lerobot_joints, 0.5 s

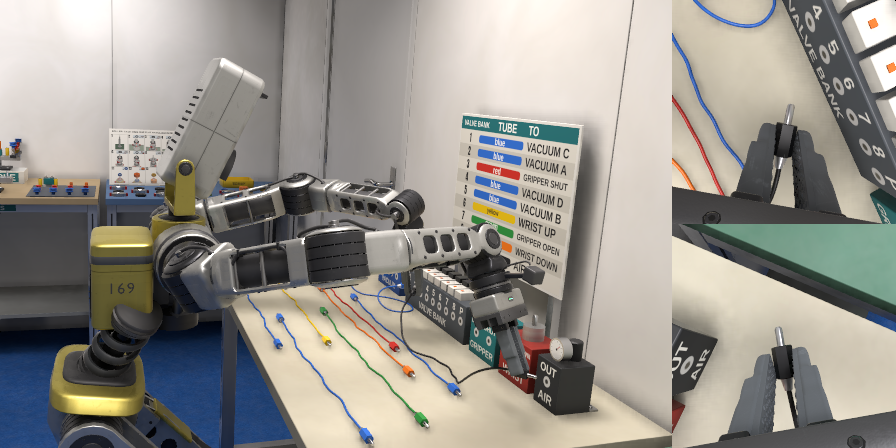R joints 121 53 -122 79 -99 86 -105, 539 -453 98, 20 -43 -88, -81 -58 10, 15. L joints 107 -7 -99 54 -92 96 -69, 550 -18 98, 28 26 -93, 79 -61 6, 15. Torso joints 241. Base. Camera -87 -1348 521, 31 93 -19, 95 -31 6
{"right_j1.pos": 121.4, "right_j2.pos": 52.6, "right_j3.pos": -122.0, "right_j4.pos": 79.3, "right_j5.pos": -99.3, "right_j6.pos": 85.9, "right_j7.pos": -104.6, "right_grip.pos": 14, "left_j1.pos": 107.1, "left_j2.pos": -6.7, "left_j3.pos": -98.9, "left_j4.pos": 54.2, "left_j5.pos": -91.7, "left_j6.pos": 96.0, "left_j7.pos": -68.7, "left_grip.pos": 14, "t1.pos": 240.7, "forward.pos": 0.0, "left.pos": 0.0, "turn_left.pos": 0.0}

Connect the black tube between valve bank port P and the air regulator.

{"right_j1.pos": 121.7, "right_j2.pos": 55.0, "right_j3.pos": -120.6, "right_j4.pos": 83.3, "right_j5.pos": -100.4, "right_j6.pos": 80.6, "right_j7.pos": -122.4, "right_grip.pos": 11, "left_j1.pos": 106.7, "left_j2.pos": -5.8, "left_j3.pos": -97.2, "left_j4.pos": 57.8, "left_j5.pos": -93.5, "left_j6.pos": 88.4, "left_j7.pos": -83.6, "left_grip.pos": 11, "t1.pos": 240.8, "forward.pos": 0.0, "left.pos": 0.0, "turn_left.pos": 0.0}
